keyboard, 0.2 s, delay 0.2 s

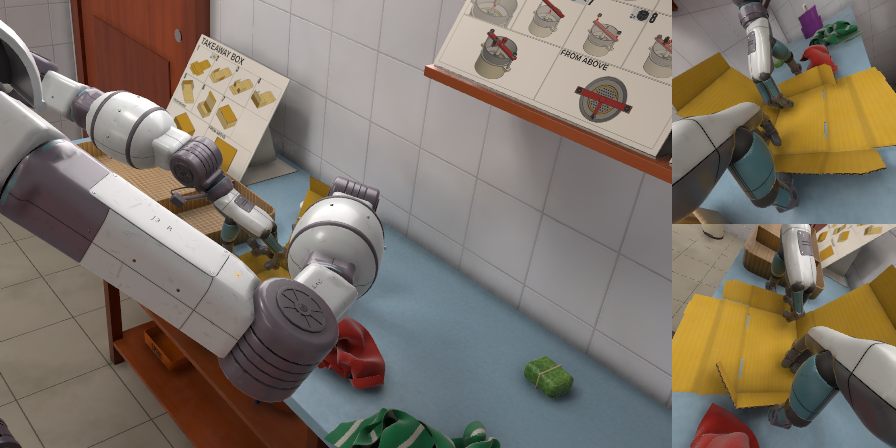R 39 860 1183, 9 97 -24, -32 25 91, 71, tips 21 13 153, 30 103 154, 6 104 155. L -101 882 1316, 11 99 -2, -96 11 27, 29, tips 24 -24 133, 24 -92 135, 9 -54 93. Base. Camera 893, 4 50 86, 100 -8 0

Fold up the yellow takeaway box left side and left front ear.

R> z4 thumb 0 1 0 L> d6 r7 s19 q4 x1
